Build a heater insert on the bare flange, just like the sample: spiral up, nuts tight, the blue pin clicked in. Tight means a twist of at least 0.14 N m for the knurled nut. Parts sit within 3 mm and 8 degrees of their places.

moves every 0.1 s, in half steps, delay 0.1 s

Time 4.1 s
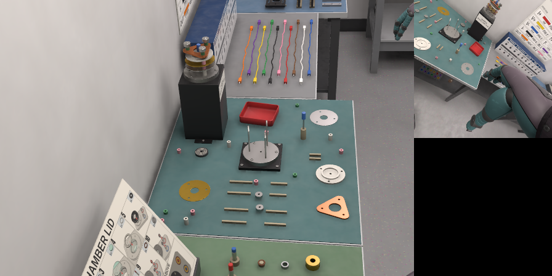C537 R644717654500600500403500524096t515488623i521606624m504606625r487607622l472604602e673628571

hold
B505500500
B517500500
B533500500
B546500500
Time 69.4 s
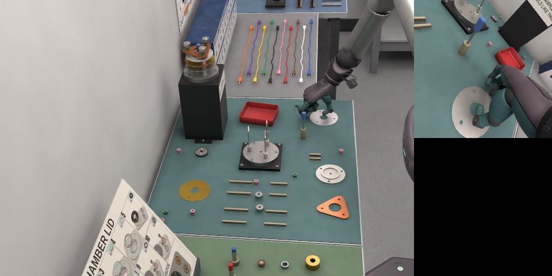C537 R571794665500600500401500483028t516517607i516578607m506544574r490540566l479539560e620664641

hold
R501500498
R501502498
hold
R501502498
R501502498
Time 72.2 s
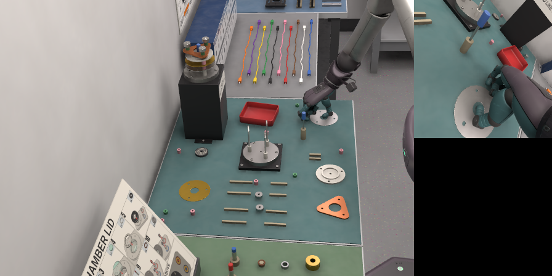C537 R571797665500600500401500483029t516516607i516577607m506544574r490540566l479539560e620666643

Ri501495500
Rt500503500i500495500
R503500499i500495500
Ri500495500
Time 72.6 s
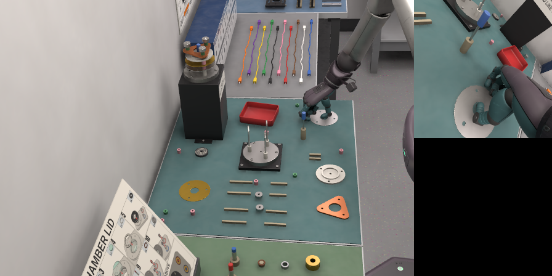C537 R571797665500600500401500483020t516522607i517570608m506544574r490540566l479539560e620666643

Rt500501500i500499500
Rt500500499i500499499
Rt501503499i501497499m500500498r500500498l500500498
Rt501504498i501495498m500500497r500500497l501500497
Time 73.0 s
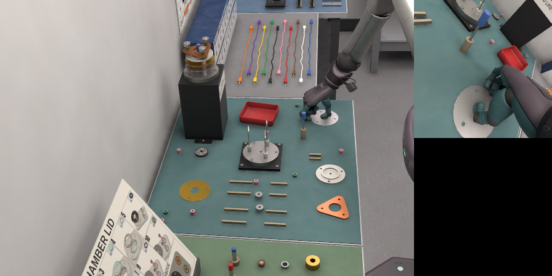C537 R571797665500600500401500483019t516522606i517569607m506544574r490540566l479539559e620666643

R501500498t501504499m500500497
Rt500505499i500494499m500500497r500500497l501501497
R501502498m500500497r500500497
Rm500500497l500500498
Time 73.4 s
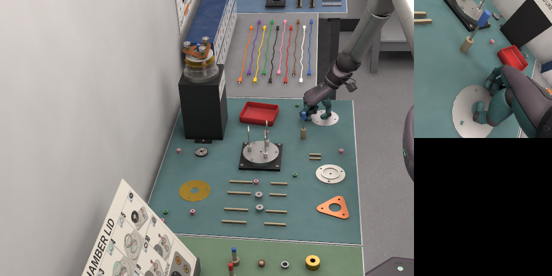C537 R571797665500600500401500483018t517523607i517568608m506544570r490540562l479540556e620666643

R501502498m500500497r500500497l500500498
hold
R501500498m500500497r500501497l500501498
hold
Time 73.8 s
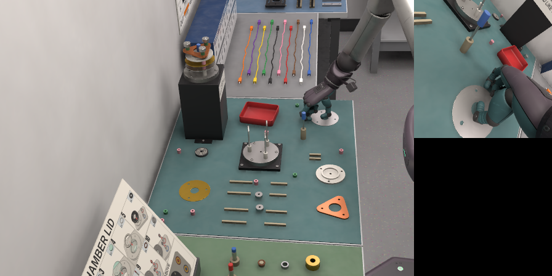C537 R571797665500600500401500483018t517523607i517568608m506544566r490540559l479540553e620666643

Rm500500497r500501498l500501498
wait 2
R501498498i501495498m500501499r499501499l500501499
R501494498
R501490498t500504498
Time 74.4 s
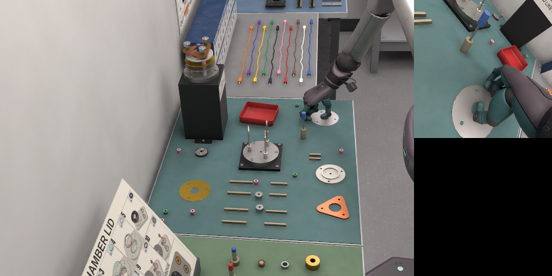C537 R571797665500600500401500483018t517523607i517568608m506544563r490542557l478542551e620666643

R501484498t500502498i501497498m500500501r500501501l500500501
R503480497m500500503r500500502l501499502
R503476497i500497499r500500503l501499503
R501474498m500499503r500499502l501499502
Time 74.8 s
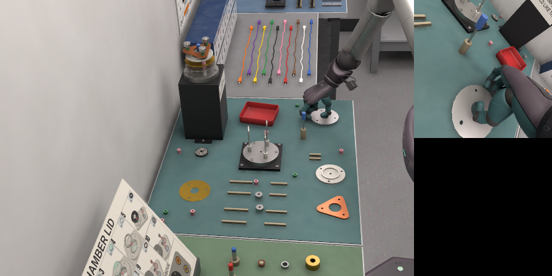C537 R571794665500600500401500483018t517523607i517568608m506545565r490542558l478541552e621664641

R501474498
R501476498i501496499
R503476499t499503499i501495498
Rm500501499r500501499l500500499
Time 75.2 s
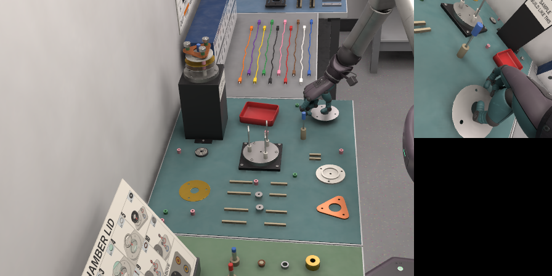C537 R571790665500600500401500483017t517523607i517569608m506544567r490541560l479541554e621661639

Ri501494498m500501498r500501498
Rt500504498m500500497l500501498
Rm500500497r500501498
Rr500501498
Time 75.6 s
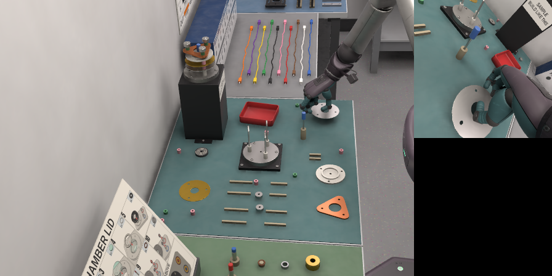C537 R571789665500600500401500483018t517523607i517568608m506544565r490542558l478541552e621660638

R501496498
R501490498
R503482499
R503470499
